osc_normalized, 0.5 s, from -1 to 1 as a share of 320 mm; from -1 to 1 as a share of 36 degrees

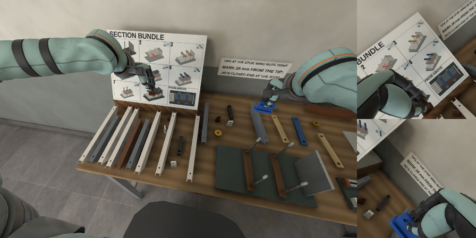R 486 -179 224, 5 -2 -100, 100 -2 5, 0, tips 12 34 104, 18 44 105, 3 44 104. L 493 202 223, 1 -21 -98, -100 4 -2, 0, tips 13 -34 104, 18 -47 105, 3 -47 105. Base. Head 12 46. Camera 126 23 545, 60 14 -79, 20 -98 -2

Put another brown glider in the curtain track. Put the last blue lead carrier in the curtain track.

[-0.003, -0.002, 0.001, 0.000, 0.000, 0.000, 1.00, 0.000, 0.000, 0.000, 0.000, 0.000, 0.000, 0.000, 0.000, 0.000, 0.000, -0.003, 0.002, 0.000, 0.000, 0.000, 1.00, 0.000, 0.000, 0.000, 0.000, 0.000, 0.000, 0.000, 0.000, 0.000, -0.058, -0.275, 0.002, 0.000, 0.000]
